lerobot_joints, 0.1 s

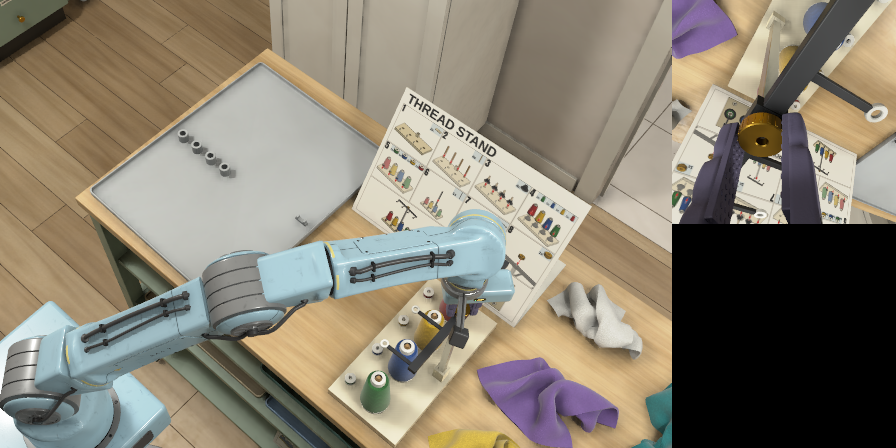R joints 46 49 17 50 -44 100 -109, 563 -414 297, -1 0 -100, -71 71 1, 25. Torso joints 590. Base. Camera -21 -639 1464, 42 34 -84, 66 -75 2
{"j1.pos": 45.9, "j2.pos": 48.5, "j3.pos": 16.7, "j4.pos": 50.3, "j5.pos": -44.0, "j6.pos": 100.0, "j7.pos": -108.7, "grip.pos": 35, "t1.pos": 590.4, "forward.pos": 0.0, "left.pos": 0.0, "turn_left.pos": 0.0}

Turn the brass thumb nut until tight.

{"j1.pos": 43.6, "j2.pos": 48.7, "j3.pos": 11.9, "j4.pos": 49.2, "j5.pos": -40.4, "j6.pos": 100.6, "j7.pos": -85.5, "grip.pos": 0, "t1.pos": 590.4, "forward.pos": 0.0, "left.pos": 0.0, "turn_left.pos": 0.0}
